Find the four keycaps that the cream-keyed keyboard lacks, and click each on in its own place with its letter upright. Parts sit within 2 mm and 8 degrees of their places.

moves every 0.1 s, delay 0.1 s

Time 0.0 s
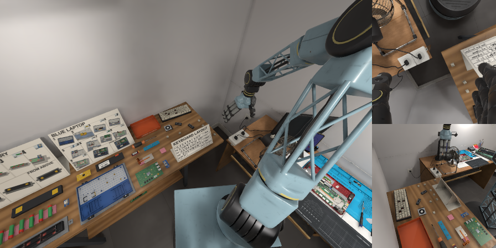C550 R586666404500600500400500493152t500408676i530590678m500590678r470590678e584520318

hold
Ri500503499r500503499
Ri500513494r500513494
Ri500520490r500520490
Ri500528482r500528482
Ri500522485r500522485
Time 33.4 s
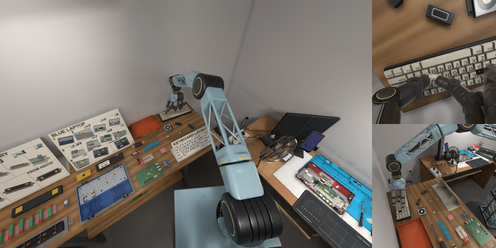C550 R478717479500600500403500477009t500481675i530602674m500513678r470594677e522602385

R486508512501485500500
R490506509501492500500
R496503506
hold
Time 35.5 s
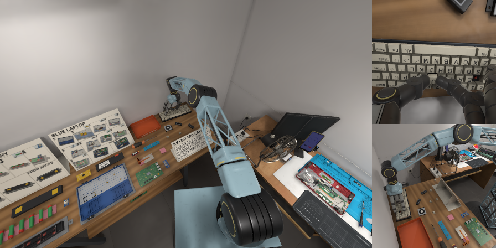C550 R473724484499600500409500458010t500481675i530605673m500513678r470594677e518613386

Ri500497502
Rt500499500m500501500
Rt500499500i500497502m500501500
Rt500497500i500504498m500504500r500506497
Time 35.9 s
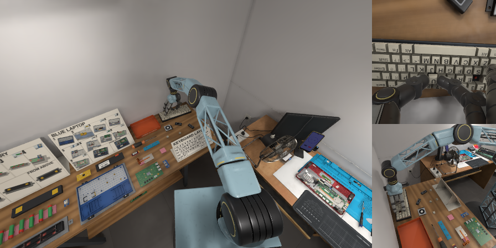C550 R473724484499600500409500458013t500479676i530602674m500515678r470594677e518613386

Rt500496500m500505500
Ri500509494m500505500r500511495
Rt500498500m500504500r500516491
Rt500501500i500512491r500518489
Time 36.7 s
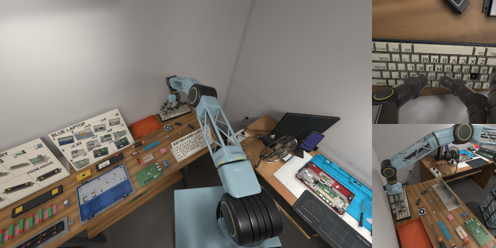C550 R472722483498600499409498458022t500476676i530615665m500522678r470617663e519611386

R490498496498500505500i500508493
R491503496498500504500i500507494
R496505498498500503500i500507494r500505496
R498506499
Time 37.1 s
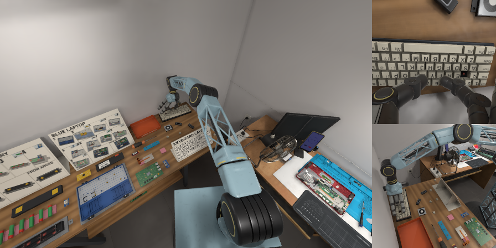C550 R468722482493600497410492458022t500476676i530619662m500522678r470622659e519612386

R500507500r500502498
R500507499i500504497
R500506499t500499500
hold
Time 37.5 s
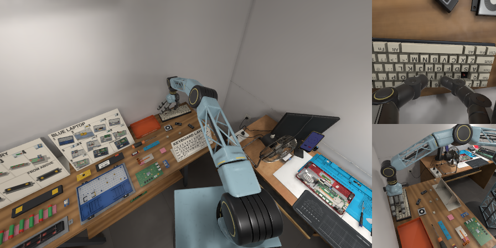C550 R468724482492600496410491458021t500478675i530624658m500522678r470625657e519615386

R499506499500500500500t500498501i500501499
R499504499
R499498499t500498502
R500491499t500498502
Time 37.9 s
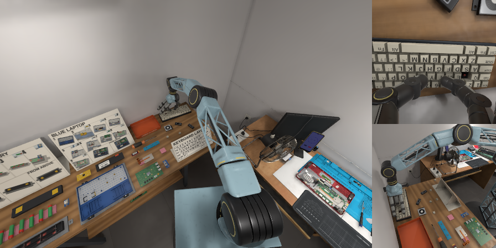C550 R468724482493600497410492458021t500477675i530625657m500522678r470625657e519615386

R500490499
Rt500500499
R500499500t500501499
hold
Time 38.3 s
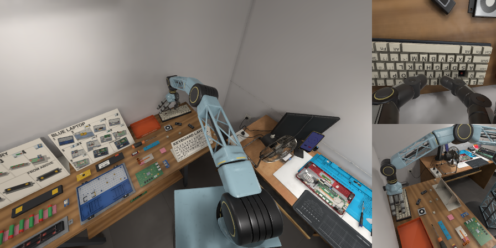C550 R468721481492600496410491458023t500476676i530625657m500522678r470625657e520612386

R500498499t500499500m500501500
R500492494500498500500t500498500m500502500
R499486487500495500500
R497484472500486500500m500502500
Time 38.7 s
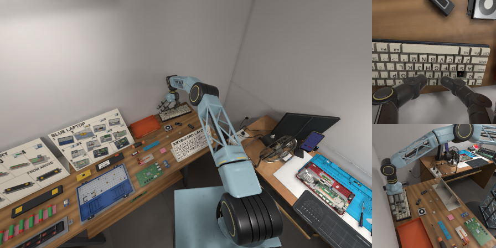C550 R468718479492600496411491455025t500475676i530625657m500523678r470625657e521607385

R495487459501475499500
R494492450501465499500
R494496446501460498500
R494498444501457499500
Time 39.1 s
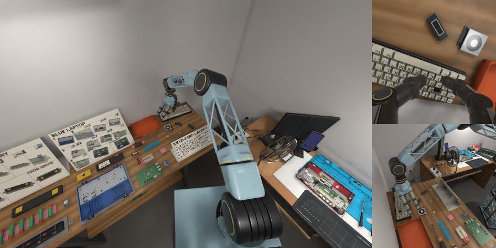C550 R466715463495600496434494425027t500474676i530625657m500524678r470625657e525592383

R494499443501456499500
R495499443501457499500
R494499444501457499500
R494501444501457500500
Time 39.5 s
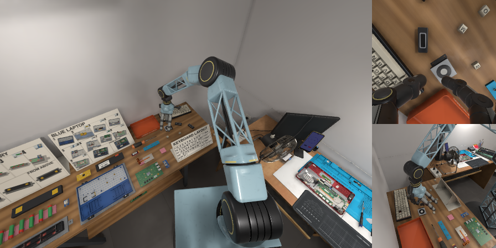C550 R463715439500600498490497400027t500474676i530625657m500524678r470625657e529577378

R495504445501458501500
R496509451501463501500
R495513460500469501500
R497517472500479500500
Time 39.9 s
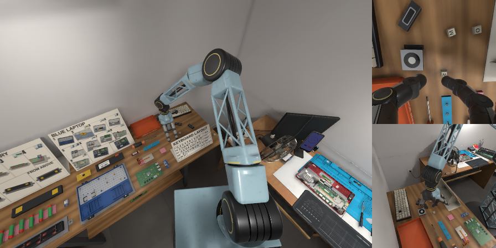C550 R461718417500600500551500414027t500474676i530625657m500524678r470625657e532569375

R499517484500488500500
R499513492499494500500
R500509497
hold
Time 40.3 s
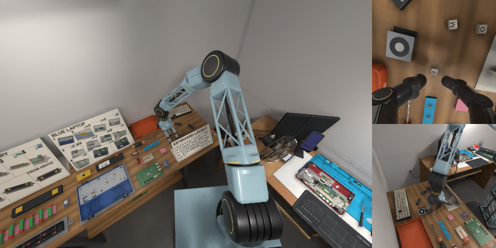C550 R460724412500600500561500421027t500474676i530625657m500524678r470625657e531571376

R500502500500500500500
hold
R500500500
hold
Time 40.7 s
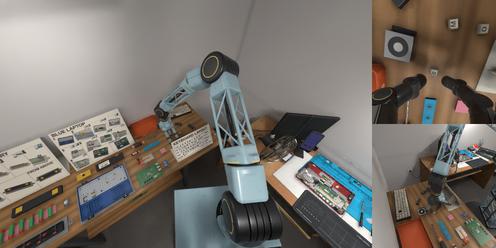C550 R460725412500600500561500421027t500474676i530625657m500524678r470625657e531572376

hold
R501504500
R501509501
R502513502
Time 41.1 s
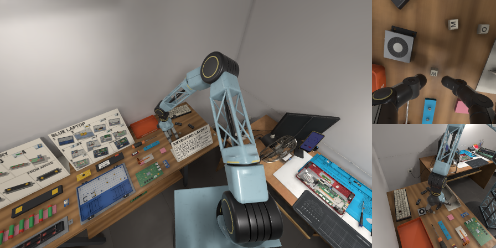C550 R461726412500600500561500421027t500474676i530625657m500524678r470625657e530573377

R502514502
R501512501
R500509500
R500505500
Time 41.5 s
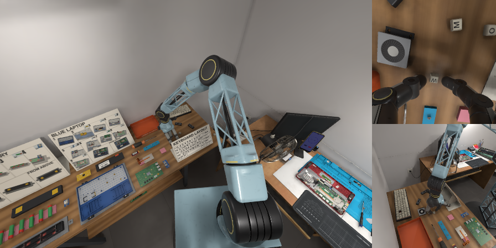C550 R461731413500600500561500421027t500474676i530625657m500524678r470625657e529576378

R500503500
hold
hold
hold
R501501500t500503500m500496500
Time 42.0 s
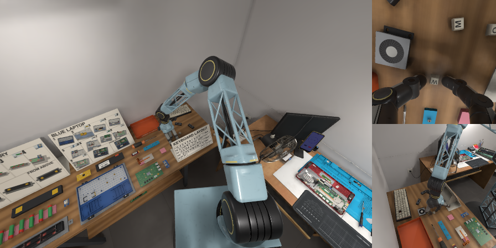C550 R461732413500600500561500421027t500474676i530625657m500524678r470625657e529577378

R500502500t500505500m500495500
Rm500495500
R501502499t500505500m500495500
Rt500505500m500495500
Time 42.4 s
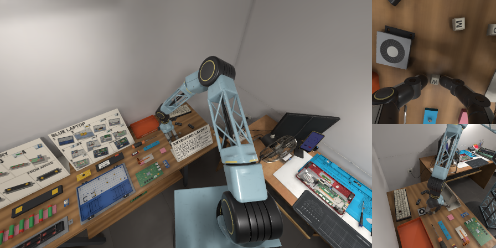C550 R461732413500600500561500421019t500477676i530625657m500519678r470625657e529577378

Rt500505500m500495500
Rt500505500m500495500
Rt500505500m500496500
Rt500502499i500499501m500497499r500499501
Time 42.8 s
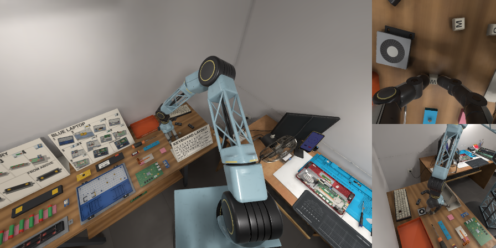C550 R461732413500600501561501421012t500480677i530625657m500515679r470625657e529577378

Rt500505498i500495504m500493497r500496504
Rt500508497i500493506m500488495r500493506
Rt500508497i500493506r500493506
R501500499t500509497i500492506r500492506
R501490501500502500500i500492506r500492506
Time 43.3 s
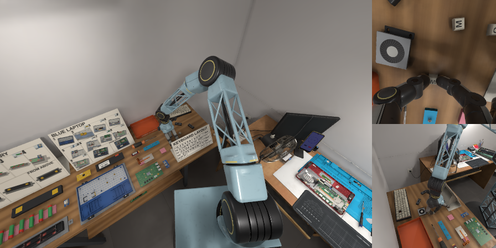C550 R461732413500600500561500421009t500481676i530618662m500514678r470618662e529577378

R500477505500507500500i500492506r500492506
R498465516500519500500i500492505m500489495r500492505
R495462530499531500500i500492505r500492505
R492471545499541500500i500492505r500493504
